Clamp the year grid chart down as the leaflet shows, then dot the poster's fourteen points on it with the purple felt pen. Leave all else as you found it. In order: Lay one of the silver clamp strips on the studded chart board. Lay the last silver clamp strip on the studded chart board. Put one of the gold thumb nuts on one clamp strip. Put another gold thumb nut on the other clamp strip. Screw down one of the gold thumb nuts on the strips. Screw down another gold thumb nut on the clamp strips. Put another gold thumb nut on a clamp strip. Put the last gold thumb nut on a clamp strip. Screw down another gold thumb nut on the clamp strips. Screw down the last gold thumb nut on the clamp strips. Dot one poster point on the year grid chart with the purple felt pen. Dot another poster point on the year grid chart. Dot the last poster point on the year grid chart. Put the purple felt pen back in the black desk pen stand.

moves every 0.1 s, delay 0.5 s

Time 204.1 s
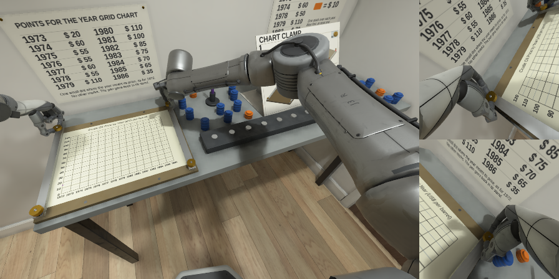C548 R457617405500600500441500581008t517533622i519567623m507547576r489544567e548544341 L360617368500600500482500402008t517467622i518432623m507453576r489456568e352531262

R501498498501526500500t503530488i504476486m500500497 L506498497499526499500t502477490m500500497r500499497
R501498498501526499500t504530487m500501498r500501498e471504495 L506498497500526500500t502477490m500499497
R501498498500521499500t504530487m500501498 L505498497500520500500t502477490r500499498
Rt504530487m500502499r500501499 L505498496499511500500t502477490m500499499
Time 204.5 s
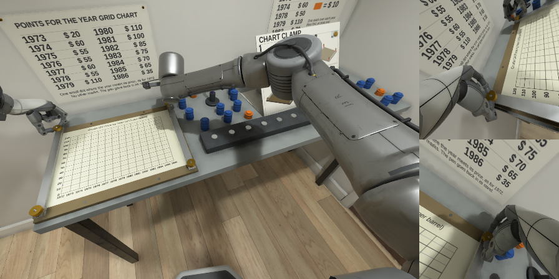C548 R457617405500600499468501595008t517532622i520566623m507547572r489544564e544545340 L359616368499600500453500412005t517464621i523432623m507453572r489456565e353534264

Rt504531487 Lt502478491m500499499r500498499
Rt504530487 L505497495499501500500t502478491
Rt504530487 Lt502477490i505524486
Rt502516495i502487494 Lt501488496i503513494
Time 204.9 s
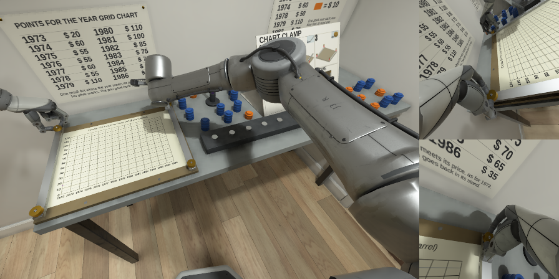C548 R457617405500600500503500600009t516531622i519566623m507547569r489545561e537546338 L360617369500600501425501434004t518463621i518433623m507453569r489455561e355541270

Rt500500501i500499500 Lt500500499i500501500r500501500
Rt500499500i500501500 Lt500501500i500500499
R501498498500502500500 L504498496i500500499
Rt500500499i500500499 Lt500500499i500501499
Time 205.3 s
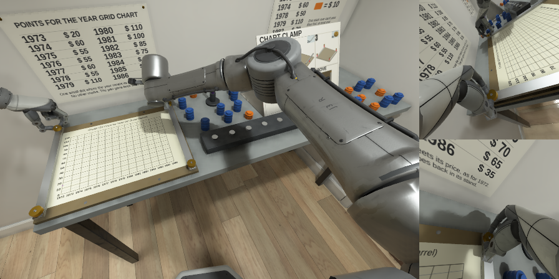C548 R457617405500600499507501600010t517531622i519566623m507549568r489546560e535546338 L360617369500600500422500437004t518463621i518433623m507451568r489453560e356542273

Rt500499499i500500499 Li500501499
Rt499495499i499504499m500500501r500500501 Lt500504499i500498499m500501501r500500501
Rt499494500i498507500m500499505r500498505 Lt499507500i500495499m500501506r500502505
Rt499496500i498507500m500499506r500499506 Lt498509501i499494500m500502508r500503507
Rt500500501i499504501m500500506r500499506 Lt499505502i499496501m500501509r500502507
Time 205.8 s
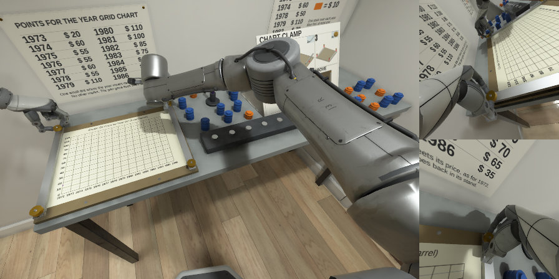C548 R457616405500600499508501600013t516529623i519569623m507549568r489546560e534546338 L360616368501600500422500438009t517466621i518430624m507451567r489454560e356542273

Rt500502500i500500501m500500506r500499506 Li500499501m500500506r500500506
Rm500499505r500499505 Lm499499504r500500504
Rm500499505 Li500501500m499500503
hold
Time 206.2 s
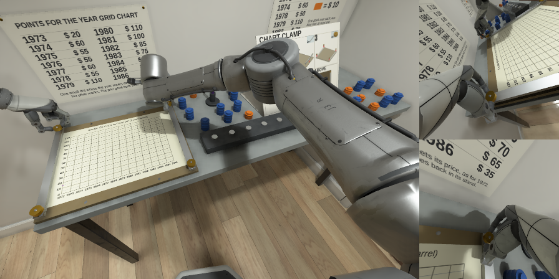C548 R457616405500600499509501600019t516525622i518572623m507549569r489546562e533546338 L360617368500600500421500438013t517469620i518427623m507452569r489455562e356542273

Lm500500501r500500501
L502498499500496500500t500499500i500501500
L503498498500490500500
L503498498501485500500
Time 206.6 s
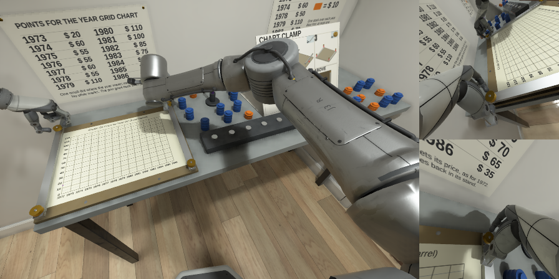C548 R457617405500600499509501600020t516525622i517576624m507548577r489544570e533546338 L360617368500600500421500438020t516474622i517424624m507453578r489456570e356542273

L503498498501483501500e496490491
L503497498500483501500
L504497498500483500500
L503498498501483500500
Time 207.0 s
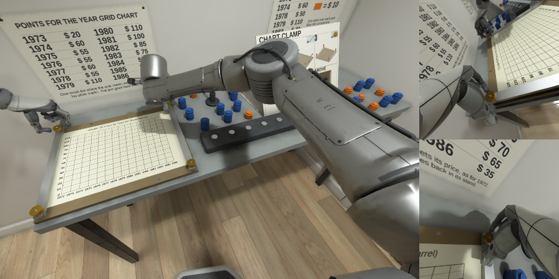C548 R457617405500600499509501600019t516526622i517575624m507547580r489544571e533546338 L360617368501600499423500436019t516474622i517424624m506453580r489457571e355542273

L502499498501483501500
L502499498500483501500e501489498
L502498499500483500500
L501498500501484500500
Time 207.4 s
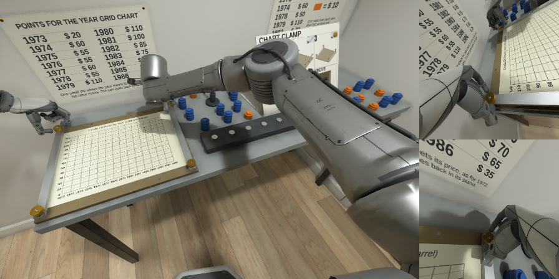C548 R457617405500600499509501600019t516526622i517575624m507547580r489544571e533546338 L361616368500600500440500420018t516474622i517425624m506453580r489457571e353537267

L501499499501484500500
L501499499501487500500
Le502497503
L500500499500498500500
